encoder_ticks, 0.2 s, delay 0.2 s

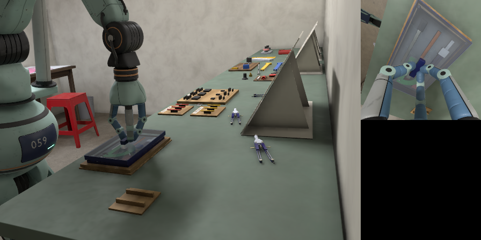R joints 5 27 114 1 33 -7, 409 -36 48, -5 0 -100, 100 3 -5, 8, tips 0 -20 147, 4 4 146, -8 4 144. Torso joints 255. Base. Camera 846 -714 316, -38 88 -28, 92 38 -7
2100,2354,3350,2058,2422,1966,8,0,-20,147,4,4,146,-8,4,144,255,0,0,2048

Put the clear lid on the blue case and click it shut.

2100,2370,3347,2058,2409,1966,0,1,-1,137,-4,-11,137,-5,-6,140,255,0,0,2048
